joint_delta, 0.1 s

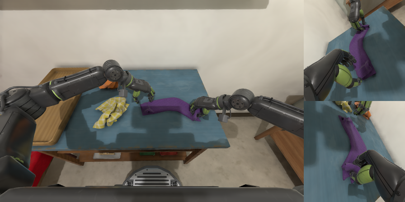R joints 53 72 -70 116 79 -44 -10, 417 -240 777, 0 0 -100, 63 77 0, 6, tips 16 39 122, 21 60 124, 4 61 124, -12 59 122, -28 61 109. L joints 73 37 -78 102 85 -58 -12, 462 41 840, 0 0 -100, -29 96 0, 50, tips 14 -15 124, 21 -79 126, 4 -80 125, -12 -80 122, -28 -82 109. Torso joints 332. Base. Head 0 51. Camera 97 -1 1294, 62 0 -78, 0 -100 0

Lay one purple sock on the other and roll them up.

R500500500500500500500494t500507498i500496499m500497500r500497500l500498500 L500500500500500500500501t500500500i500500500m500500500r500500500l500500500 B500500500 E500499
